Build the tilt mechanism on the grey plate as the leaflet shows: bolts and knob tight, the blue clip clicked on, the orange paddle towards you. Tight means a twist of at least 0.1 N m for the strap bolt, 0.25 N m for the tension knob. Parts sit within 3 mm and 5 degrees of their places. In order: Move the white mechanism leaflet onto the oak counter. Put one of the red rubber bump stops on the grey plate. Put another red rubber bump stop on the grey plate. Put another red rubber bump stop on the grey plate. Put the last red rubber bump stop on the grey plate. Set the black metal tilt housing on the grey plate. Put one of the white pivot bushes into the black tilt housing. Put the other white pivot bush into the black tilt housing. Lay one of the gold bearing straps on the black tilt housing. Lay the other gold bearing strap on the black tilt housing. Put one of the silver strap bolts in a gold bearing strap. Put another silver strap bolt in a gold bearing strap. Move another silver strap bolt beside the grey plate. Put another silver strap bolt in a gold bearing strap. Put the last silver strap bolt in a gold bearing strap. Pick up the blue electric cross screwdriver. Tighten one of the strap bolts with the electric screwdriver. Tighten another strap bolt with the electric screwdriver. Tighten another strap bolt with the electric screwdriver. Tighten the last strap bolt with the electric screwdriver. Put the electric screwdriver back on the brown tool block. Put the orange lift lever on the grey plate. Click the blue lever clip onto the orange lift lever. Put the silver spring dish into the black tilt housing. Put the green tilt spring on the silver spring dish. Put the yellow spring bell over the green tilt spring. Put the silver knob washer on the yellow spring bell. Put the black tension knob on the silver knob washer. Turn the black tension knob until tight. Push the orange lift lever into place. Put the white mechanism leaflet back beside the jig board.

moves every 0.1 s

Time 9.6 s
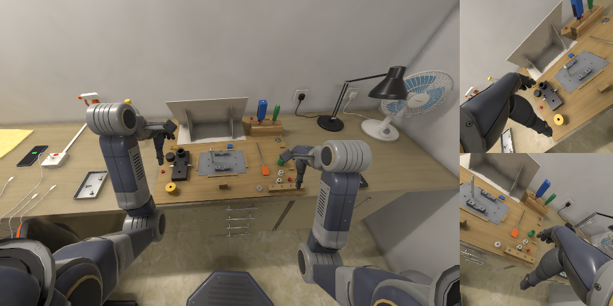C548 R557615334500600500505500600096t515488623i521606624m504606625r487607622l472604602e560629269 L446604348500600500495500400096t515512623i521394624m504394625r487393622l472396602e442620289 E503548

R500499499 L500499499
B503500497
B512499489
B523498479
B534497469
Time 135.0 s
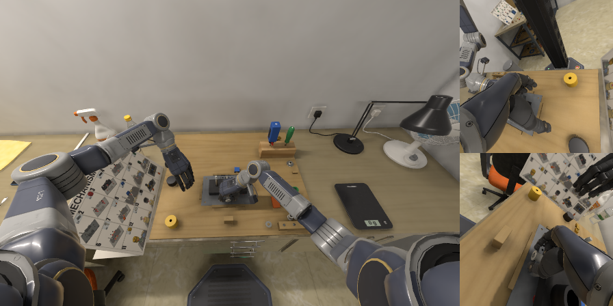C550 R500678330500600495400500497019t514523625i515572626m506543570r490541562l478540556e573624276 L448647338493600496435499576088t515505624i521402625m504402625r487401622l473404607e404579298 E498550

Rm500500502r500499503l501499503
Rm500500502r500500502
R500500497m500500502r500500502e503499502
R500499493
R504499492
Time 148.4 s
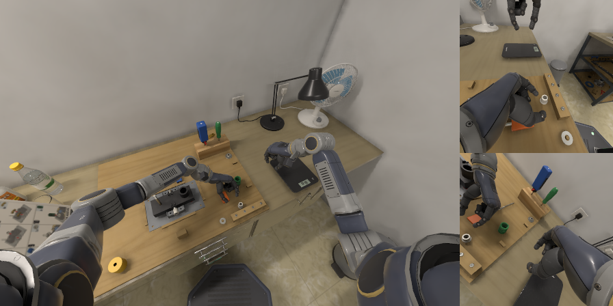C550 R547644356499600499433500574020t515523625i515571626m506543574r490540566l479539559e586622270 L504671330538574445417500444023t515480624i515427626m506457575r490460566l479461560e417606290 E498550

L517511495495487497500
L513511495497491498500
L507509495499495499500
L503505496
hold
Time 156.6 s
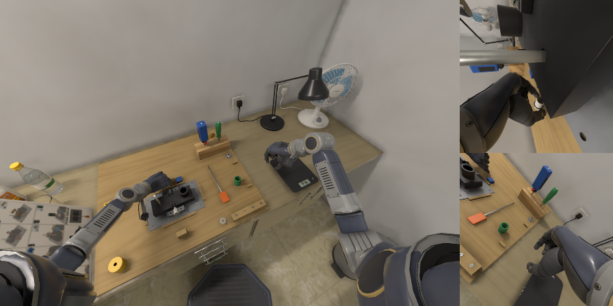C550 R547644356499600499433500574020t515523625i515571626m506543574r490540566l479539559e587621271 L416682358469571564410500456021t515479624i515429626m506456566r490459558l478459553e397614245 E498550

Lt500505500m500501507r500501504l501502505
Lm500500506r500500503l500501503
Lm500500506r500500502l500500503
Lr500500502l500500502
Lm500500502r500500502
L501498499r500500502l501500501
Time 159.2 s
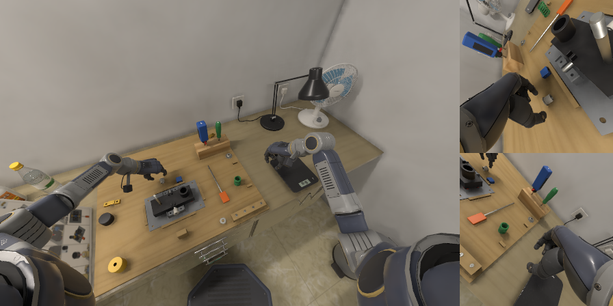C550 R547643356499600499433500574020t515523625i515571626m506543574r490540566l479539559e587621271 L413675359491598519411500455026t515482624i515425626m506457574r490459565l479461560e389594271 E498550

L505512500500496501500e505504504
L502512500e505504504
L500510500e506505504
L500508500e506507504
L501505500e504503503
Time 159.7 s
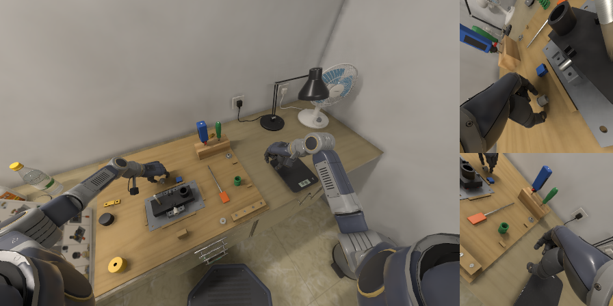C550 R547644356499600499433500574020t515523625i515571626m506543574r490540566l479539559e587621270 L414682360490598518412499452026t515482624i515425626m506457574r490459565l479461560e391597272 E498550

L501501499
hold
hold
Lt500496500i500506499
Lt500495500
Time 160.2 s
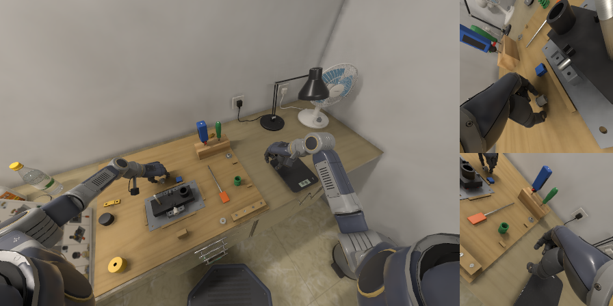C550 R547643356499600499433500574020t515523625i515571626m506543574r490540566l479539559e587621271 L414682360489598518412499452022t515480624i515428625m506457574r490459565l479461560e392597272 E498550

Li500506500
Lt500496500i500504500
Lt500497500i500504500
Lt500497500i500505500
Lt500496500
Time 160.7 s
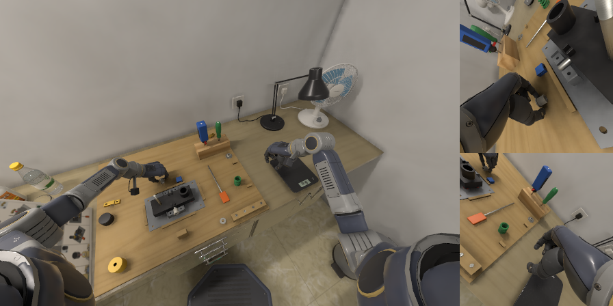C550 R547643356499600499433500574020t515523625i515571626m506543574r490540566l479539559e587621270 L414682360489598518412499452014t515474624i515434625m506457574r490459565l479461560e392597272 E498550

Li500504500
Lt500496500i501505500
Lt500496500i501505500
Lt500497499i501503499
Lt500496499i500504498m500500497r500500498l500499498
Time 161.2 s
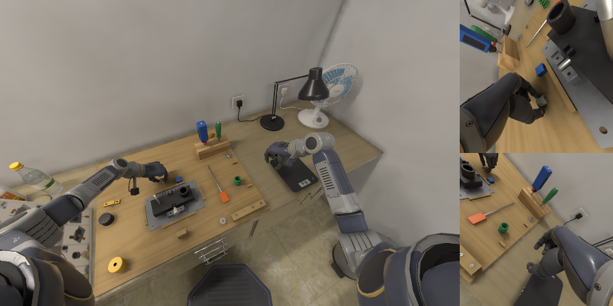C550 R547643356499600499433500574020t515523625i515571626m506543574r490540566l479539559e587621270 L414682360489598518412499452010t515472624i516437626m506457574r490459565l479461560e392597272 E498550

Lr500500497l501500497
L500499499t500494499i500506499m500500497l501500497
L500497499m500500497r500500497l500499498
L501493499
L503489497499500499500
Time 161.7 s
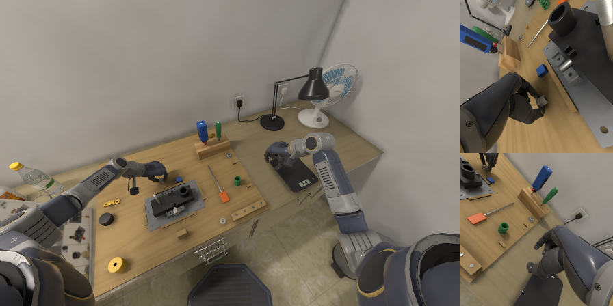C550 R547643356499600499433500574020t515523625i515571626m506543574r490540566l479539559e587621270 L415680360490598518412500452010t515472624i515437626m507456569r490459561l478460556e391596272 E498550

L509484491497501498500
L517481485495503497500
L523489480494503497500e493490498
L526501478494503497500e498496499
L520507483495502497500
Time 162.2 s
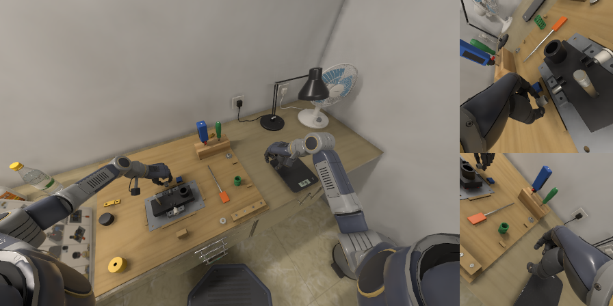C550 R547644356499600499433500574020t515523625i515571626m506543574r490540566l479539559e587622271 L425676351495599509410500456010t515472624i515438626m507456569r490459561l478460556e387592270 E498550

L512508490
L505505495
hold
hold
hold
L501499499498501499500
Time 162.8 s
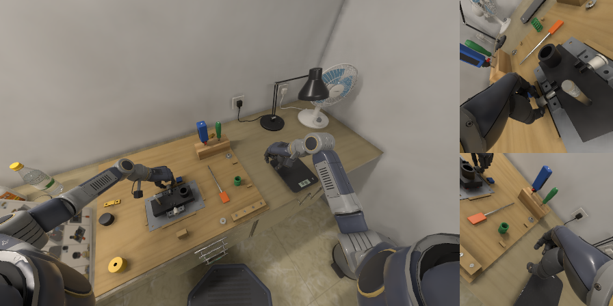C550 R547644356499600499433500574020t515523625i515571626m506543574r490540566l479539559e587622270 L427678349496600508410500456010t515472624i515438626m507456569r490459561l478460556e388593269 E498550

L501498499496501498500
L501499499495501498500
L501499498496501498500
L502499497497501498500
L503499495498500499500
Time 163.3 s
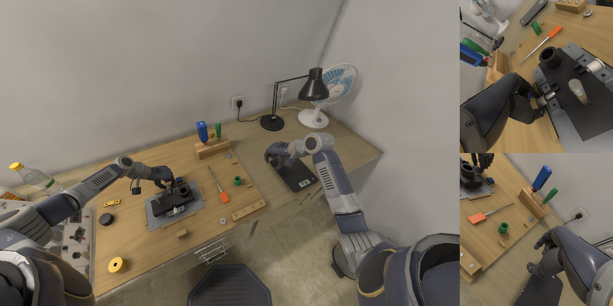C550 R547644356499600499433500574020t515523625i515571626m506543574r490540566l479539559e587622270 L428678348500600500409500458010t515472624i515438626m507456569r490459561l478460556e389593272 E498550

L503499494
L503499493499500500500t503495499m500500499r500499499l501500499
L503499494t501496499
L502499495
hold
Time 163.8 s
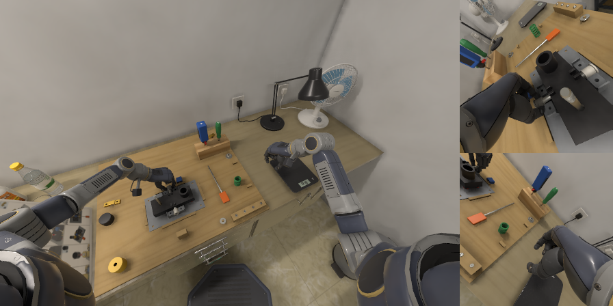C550 R547644356499600499433500574020t515523625i515571626m506543574r490540566l479539559e587622270 L429678346500600499409500458006t515470624i516440625m507456568r490459560l479460555e389593271 E498550

hold
hold
hold
hold
L499499501
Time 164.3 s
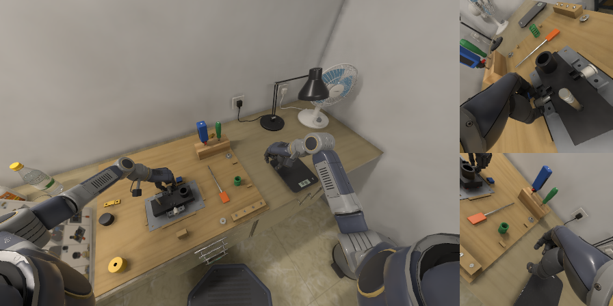C550 R547644356499600499433500574020t515523625i515571626m506543574r490540566l479539559e587622270 L429678346500600499409500458006t515470624i516440625m507456568r490459560l479460555e389593271 E498550

L498499504
L497499506
L497499506
hold
hold
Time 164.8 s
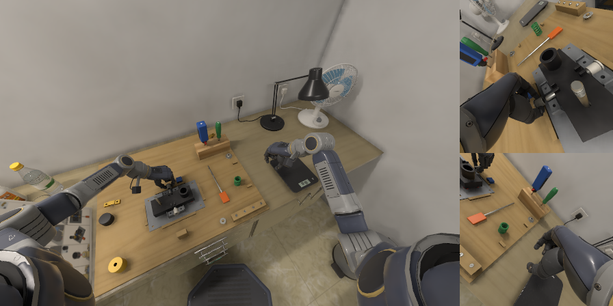C550 R547644356499600499433500574020t515523625i515571626m506543574r490540566l479539559e587622270 L428678348501600499409500458006t515470624i516440625m507456568r490459560l479460555e390594273 E498550

hold
L500500498502498501500t499496499i501504499
L500500498503497501500
L501500497504496502500e495497494
L501499496504495502500
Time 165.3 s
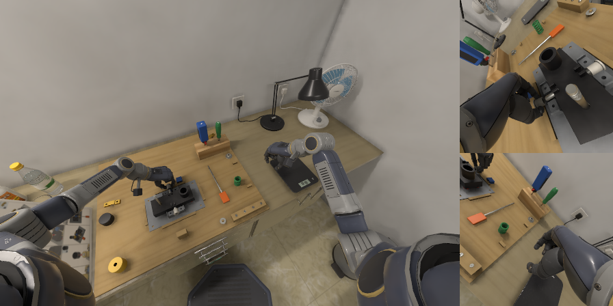C550 R547644356499600499433500574020t515523625i515571626m506543574r490540566l479539559e587622270 L428678348499600502411500454006t514469624i516440625m507456568r490459560l479460555e388593270 E498550

L502499496503495502500
L502499496503496501500
L503499494
L503499493
L503500493
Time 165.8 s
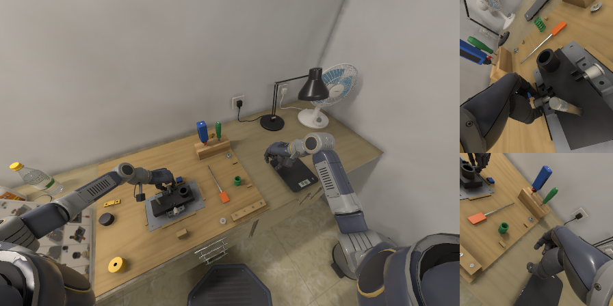C550 R547644356499600499433500574020t515523625i515571626m506543574r490540566l479539559e587622270 L429678346497600506414500449006t513469624i516440625m507456568r490459560l479460555e386592266 E498550

L503500494t502497500
L502499496
hold
Lt503496499i500504499
hold
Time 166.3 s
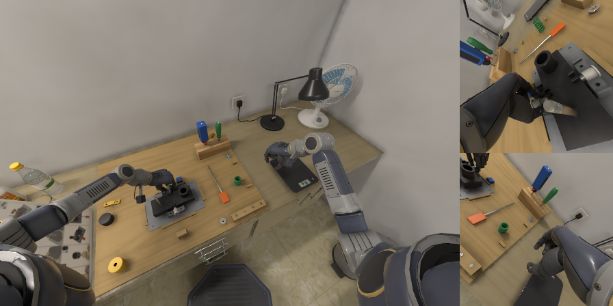C550 R547644356499600499433500574020t515523625i515571626m506543574r490540566l479539559e587622270 L429678345497600506414500449005t513469624i516440625m507456568r490459560l479460555e386592265 E498550

hold
L500499500
L499499503
L497499505501500500500
L496500506
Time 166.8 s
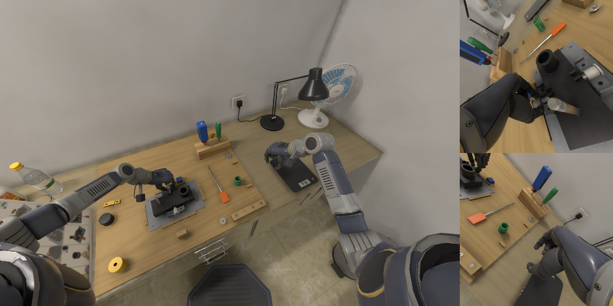C550 R547644356499600499433500574020t515523625i515571626m506543574r490540566l479539559e587622270 L428678346497600507414501449005t515469624i516440625m507456568r490459560l479460555e386593266 E498550

hold
hold
hold
L495499504501502501500
L490499509502503501500
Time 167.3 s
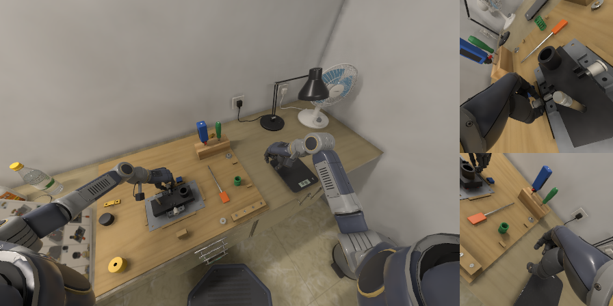C550 R547644356499600499433500574020t515523625i515571626m506543574r490540566l479539559e587622271 L427678348496600508413501450006t515469624i516440625m507456568r490459560l479460555e387593267 E498550

L487500512502504501500
L485501512502504502500
L487504511501503502500
L490508508501502501500
L495509504e506503508
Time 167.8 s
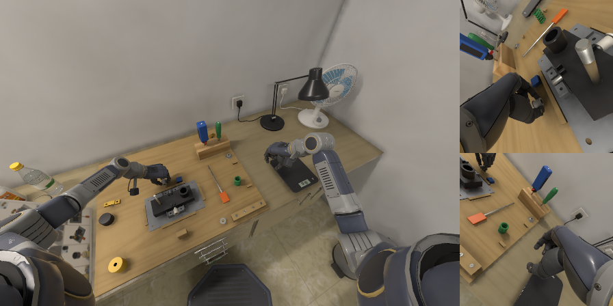C550 R547644356499600499433500574020t515523625i515571626m506543574r490540566l479539559e587622270 L420680354495599510410500456006t515469624i516440625m507456568r490459560l479460555e391596271 E498550

L499507501
L500503499
hold
hold
hold
